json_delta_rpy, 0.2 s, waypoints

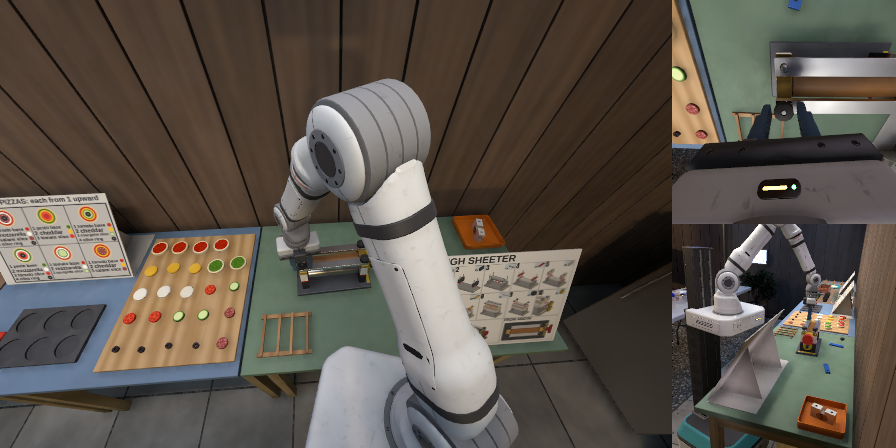R 375 346 149, 0 0 -100, 41 -91 0, 36. Base. Camera -1 166 810, 64 13 -76, 20 -98 0

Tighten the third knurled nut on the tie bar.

{"arm": {"position": {"x": -0.6, "y": -0.4, "z": -0.1}, "rotation": {"roll": 0.0, "pitch": 0.0, "yaw": -21.0}, "grip": 0.00}, "base": {"forward": 0.9, "left": 0.0, "turn_left": 0.0}}
